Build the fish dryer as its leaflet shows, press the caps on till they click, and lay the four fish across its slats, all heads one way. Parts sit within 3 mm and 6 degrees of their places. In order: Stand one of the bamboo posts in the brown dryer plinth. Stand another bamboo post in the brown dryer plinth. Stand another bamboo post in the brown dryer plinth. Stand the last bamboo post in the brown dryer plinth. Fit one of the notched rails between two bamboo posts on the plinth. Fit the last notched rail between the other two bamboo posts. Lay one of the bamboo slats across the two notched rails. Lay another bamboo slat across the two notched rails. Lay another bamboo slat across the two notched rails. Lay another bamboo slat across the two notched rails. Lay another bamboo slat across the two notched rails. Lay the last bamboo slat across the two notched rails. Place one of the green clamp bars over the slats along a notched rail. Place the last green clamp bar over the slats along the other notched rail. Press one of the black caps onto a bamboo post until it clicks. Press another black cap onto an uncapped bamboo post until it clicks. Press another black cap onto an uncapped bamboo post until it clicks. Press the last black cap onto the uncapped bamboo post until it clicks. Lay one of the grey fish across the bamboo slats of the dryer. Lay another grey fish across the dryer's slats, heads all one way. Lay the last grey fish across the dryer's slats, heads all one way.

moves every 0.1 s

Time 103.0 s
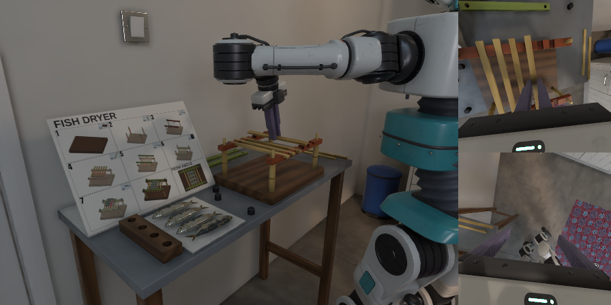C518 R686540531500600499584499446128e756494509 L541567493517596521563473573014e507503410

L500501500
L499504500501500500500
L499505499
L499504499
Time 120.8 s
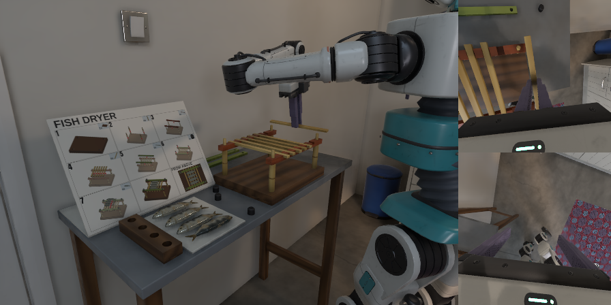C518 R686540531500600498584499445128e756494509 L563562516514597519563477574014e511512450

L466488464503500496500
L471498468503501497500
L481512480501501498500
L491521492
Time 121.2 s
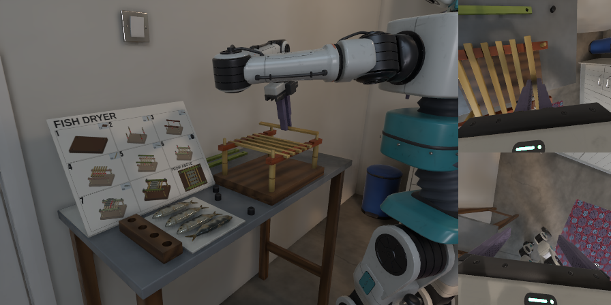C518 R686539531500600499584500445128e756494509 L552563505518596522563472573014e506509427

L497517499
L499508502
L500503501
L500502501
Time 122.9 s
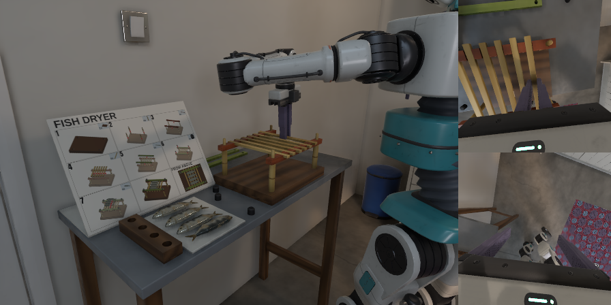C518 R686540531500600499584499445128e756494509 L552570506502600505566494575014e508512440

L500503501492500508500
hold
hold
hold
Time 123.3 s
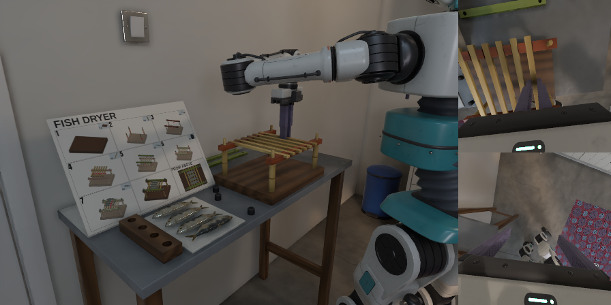C518 R686540531500600499584499446128e756494509 L552570506498600501566501575014e510513447

hold
hold
L501500499500500500514
L501499499500500500511
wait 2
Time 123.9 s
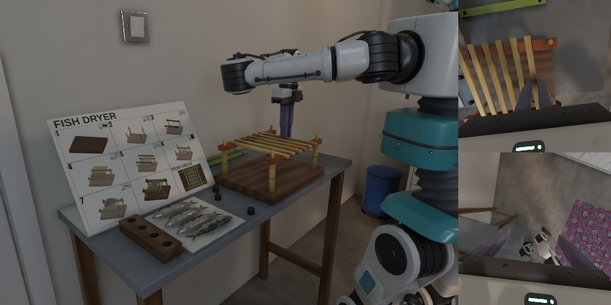C518 R686540531500600499584499445128e756494509 L552570505498600501566501575024e510512447

hold
hold
hold
hold
L499487501
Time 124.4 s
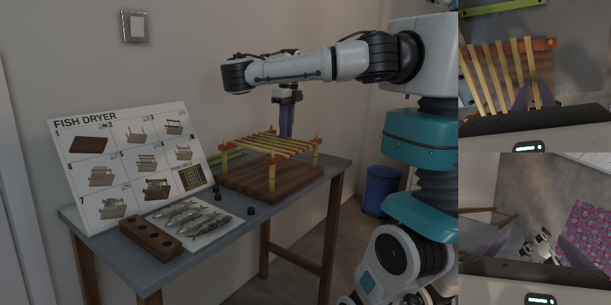C518 R686540531500600499584499445128e756494509 L552570505498600501566501575025e510512447

L496475503500501500507
L491476506500506500500
L487485508500511500500
L483493509500515500500
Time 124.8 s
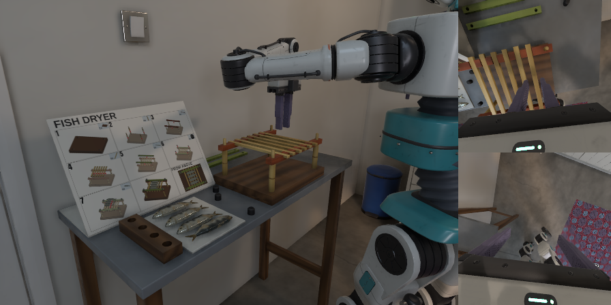C518 R686540531500600499584499445128e756494509 L549561508498600501572501569032e510510448

L481499509500518500500
L478503510500518501500
L476505512500518501500
L476505512500519500500
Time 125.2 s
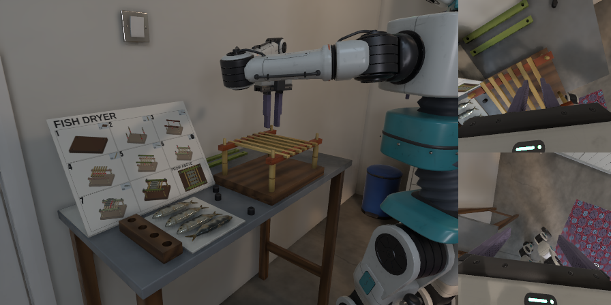C518 R686540531500600499584499446128e756494509 L538562513498600501588501547032e510509447

L476505512500519500500
L475505511500519501500
L476505511500519501500
L477504511501519501500
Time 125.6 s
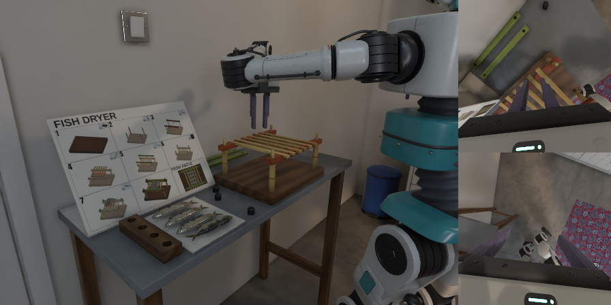C518 R686540531500600499584499445128e756494509 L527564518499600501598501520032e510510448

L478504511501519500500
L479506510500519500500
L480508511500519501500e502497506
L477510512501519501500
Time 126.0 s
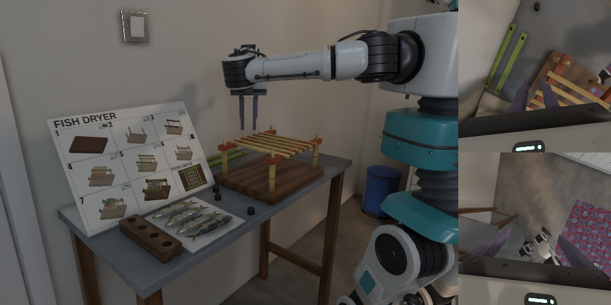C518 R686540531500600499584499445128e756494509 L517567523500600501600501491032e511510451

L473512513501518501500
L473515512500518501500
L475515511500519500500
L476514511501519500500
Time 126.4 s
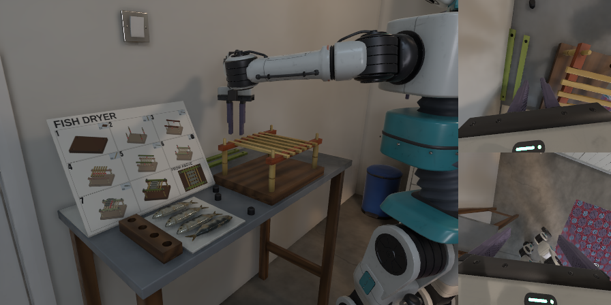C518 R686540531500600499584499445128e756494509 L505573529500600501593500463032e513511455

L477515511501519501500
L481516510500519501500
L484518508500518501500
L485528507501512501500
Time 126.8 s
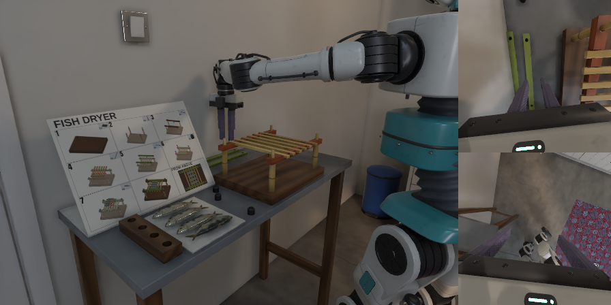C518 R686540531500600499584499445128e756494509 L496580534501600501579500439032e516513461

L485538506501506501500
L491539504
L497533502
L500518500
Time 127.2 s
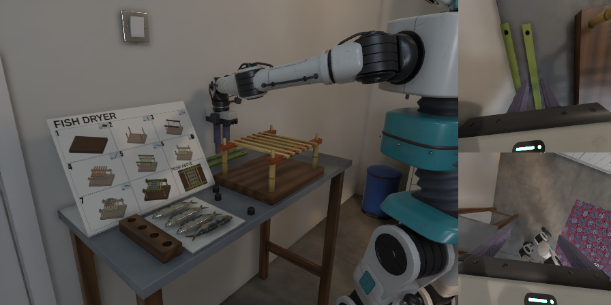C518 R686540531500600499584499446128e756494509 L492596536500600502575501434032e520519465

L501505500
L500500500
hold
L500501500
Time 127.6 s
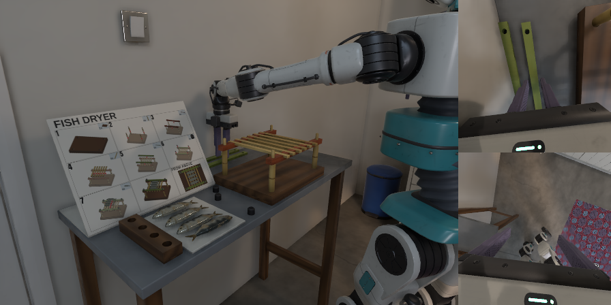C518 R686540531500600499584499446128e756494509 L492597536500600502576501435032e520520465

L500505500500501500500
L499509500
L499511499
L499510499
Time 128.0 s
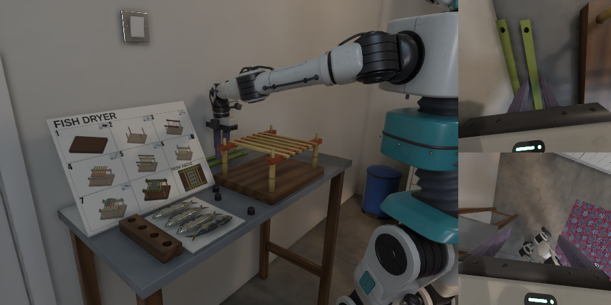C518 R686540531500600499584499445128e756494509 L492600536500600502575501434032e521521465

L500506499
L500502500
hold
L500500500500500500468
hold
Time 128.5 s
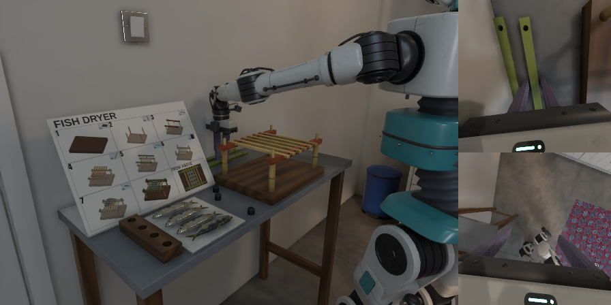C518 R686540531500600499584499445128e756494509 L492602535500600502575501434032e521522465

hold
hold
hold
hold
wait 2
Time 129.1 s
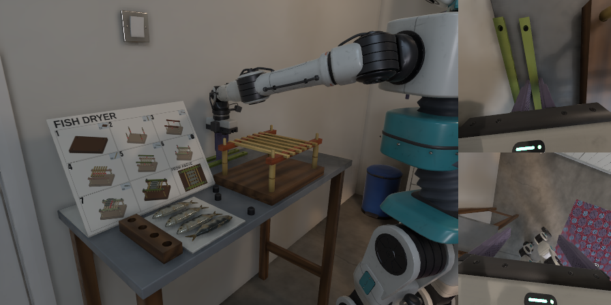C518 R686540531500600499584499445128e756494509 L492602535500600502575501434021e521522465

L502488497
L506474493e487488485
L512463487e482483477
L517458481e481482473
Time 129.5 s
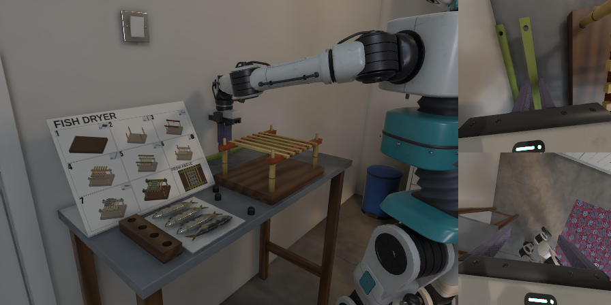C518 R686540531500600499584499446128e756494509 L496590531499600503575502434021e516517459

L518455479
L519454479
L520455479
L522458478
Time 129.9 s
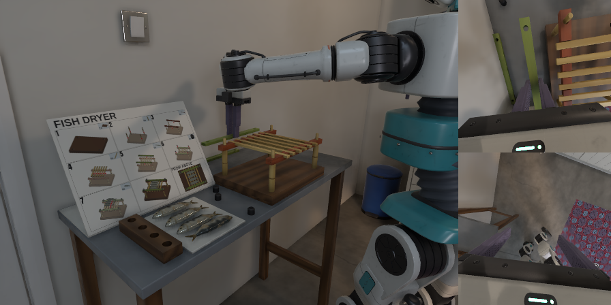C518 R686540531500600499584499445128e756494509 L504570522499600503575503434021e510511447

L526462475
L529469472
L526482474
L521495479
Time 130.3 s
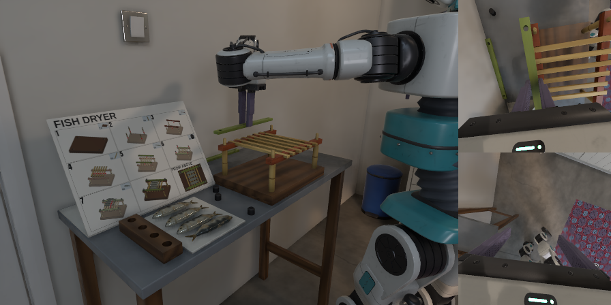C518 R686540531500600499584499445128e756494509 L516559511499600503575503434021e507507438

L512502488
L505504496
L501504500
L500504501
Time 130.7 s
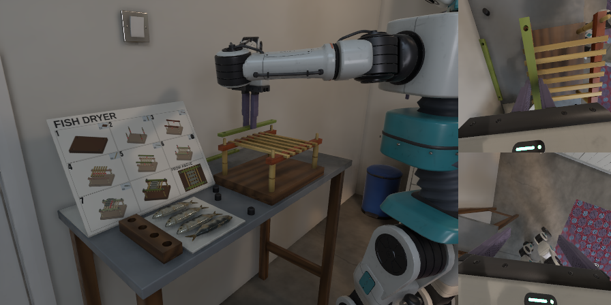C518 R686540531500600499584499446128e756494509 L518561509500600502575501434021e507507436

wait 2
L500500500
hold
L500501500
L501504500
L502507500501501501500
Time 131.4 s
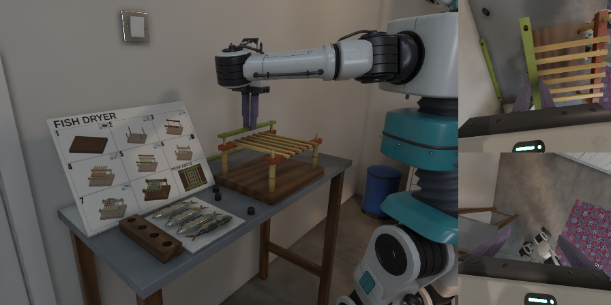C518 R686540531500600499584499446128e756494509 L518562509500600502575501434021e507508436

L502509499
L501509499500500500500e500499499
L500505500e500499500
Le500498501
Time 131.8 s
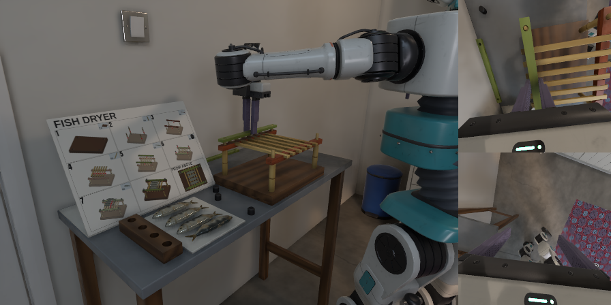C518 R686539531500600499584499445128e756494509 L519566509499600502575502433021e507508435

L500500500
hold
L500501500
L501507500
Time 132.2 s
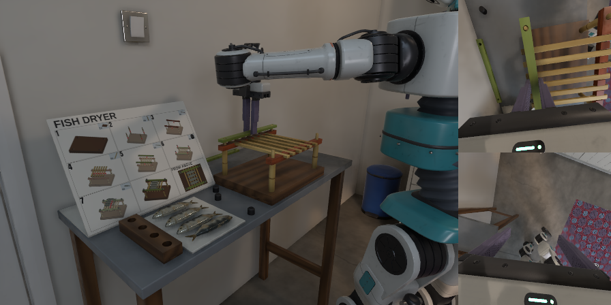C518 R686540531500600499584499445128e756494509 L518566509499600503575502433021e507508435

L501512500500500500515
L500509500500500500511
L500503500
hold
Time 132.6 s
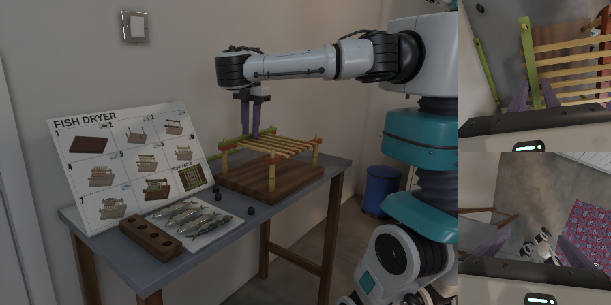C518 R686540531500600499584499445128e756494509 L519569509499600502575502433036e507508435

hold
hold
hold
hold
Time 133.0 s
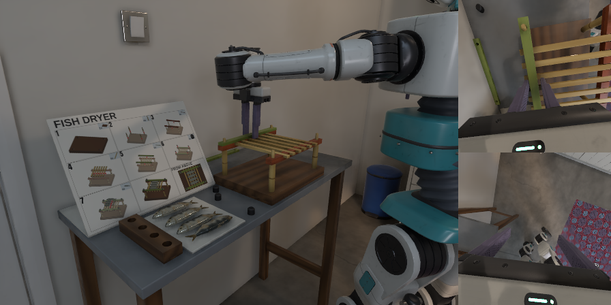C518 R686540531500600499584499446128e756494509 L519569509499600502575502433032e507508435

L499486499
L498472500
L493469508
L486477518500500500540
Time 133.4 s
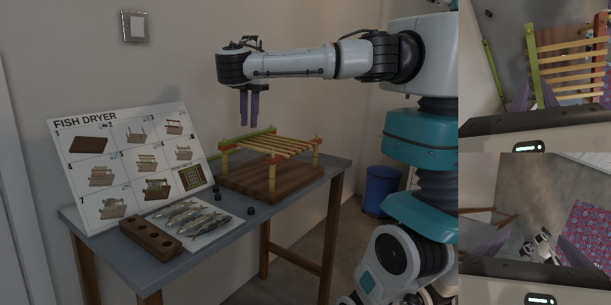C518 R686540531500600499584499445128e756494509 L516558511499600503575502433032e507506437

L477498528499500500540
L472521533499500500540
L472535532500500500540
L473539531501500501540
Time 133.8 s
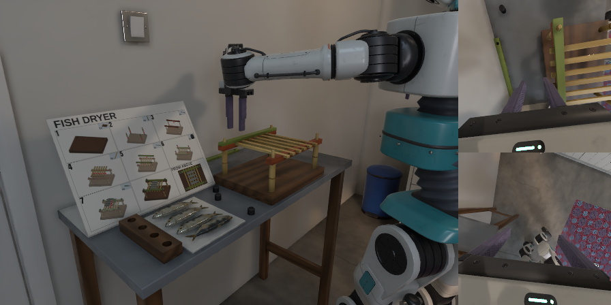C518 R686540531500600499584499446128e756494509 L505568525501600501575500434057e510509449

L473541530501500501540
L474542530501500501523
L480545525
L488547519
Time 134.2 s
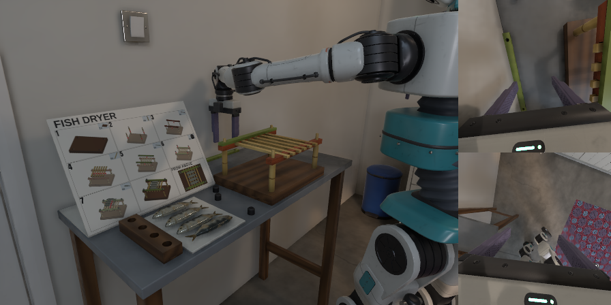C518 R686540531500600499584499446128e756494509 L495586536501600501575500434091e517515462

L493542511e513513517
L497532505
L498517502
L500506501
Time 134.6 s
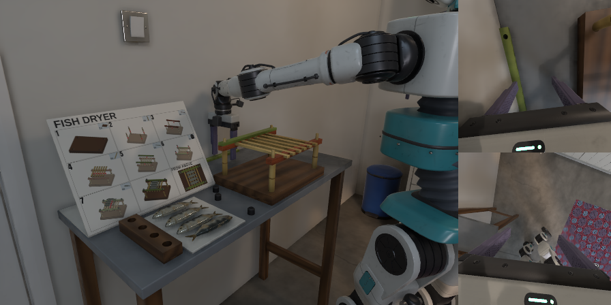C518 R686540531500600499584499445128e756494509 L494597538500600502575501434091e522519468

hold
hold
L496504498
L494507496
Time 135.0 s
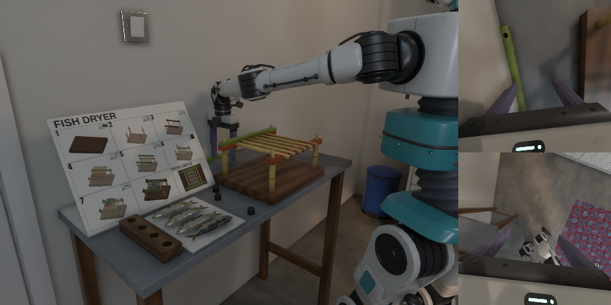C518 R686540531500600499584499445128e756494509 L493599538500600502575502434091e522520467

L497508497499499500500
L499507499
L500504500500500500500
hold
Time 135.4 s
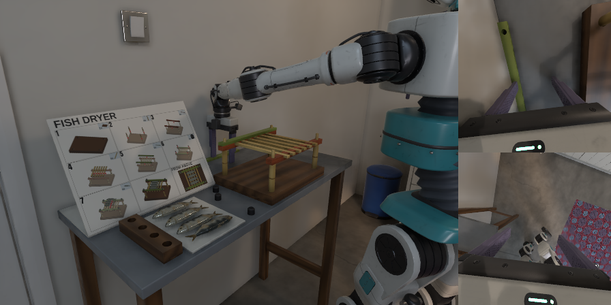C518 R686540531500600499584500446128e756494509 L493600537499600502575502434091e522521468

hold
L500503500
hold
L500503500499500500460
L500503500500500500460
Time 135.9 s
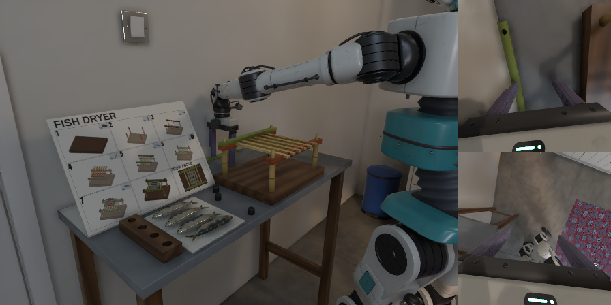C518 R686540531500600499584500446128e756494509 L493600537499600502575502434091e522521467

L500503500500500499460
hold
L500503500499500500460
L500503499499500500469
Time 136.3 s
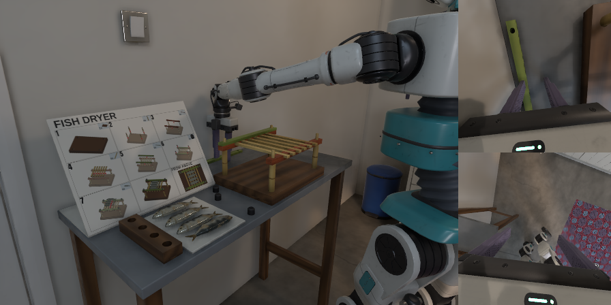C518 R686540531500600499584499445128e756494509 L492600538499600503575503434051e522521467

hold
hold
hold
hold
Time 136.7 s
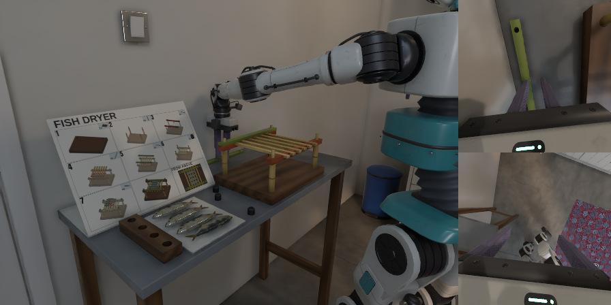C518 R686540531500600499584500445128e756494509 L492600538499600503575502434032e522521467

L504503496
L509502490
L513502485
L513501484
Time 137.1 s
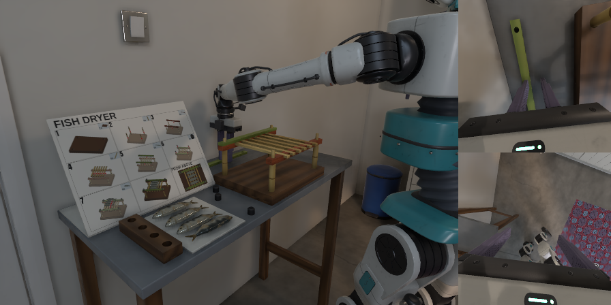C518 R686540531500600499584499446128e756494509 L497600533499600503575503434032e518521462

L510498487
L505493493
L498490501
L492494508
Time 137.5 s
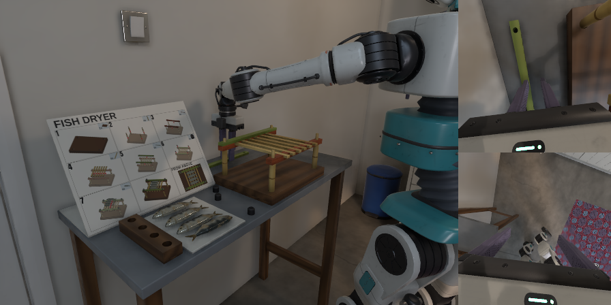C518 R686540531500600499584499445128e756494509 L497597532499600502575502434032e516520458

L489498511
L488499511
L491499507
L496499503
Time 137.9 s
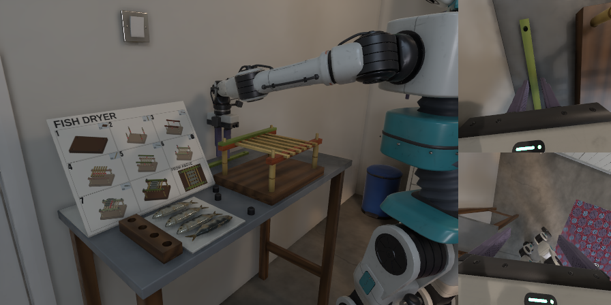C518 R686540531500600499584499445128e756494509 L493597535500600502575501434032e519520464

hold
hold
hold
L500505502500501500500
L501510504
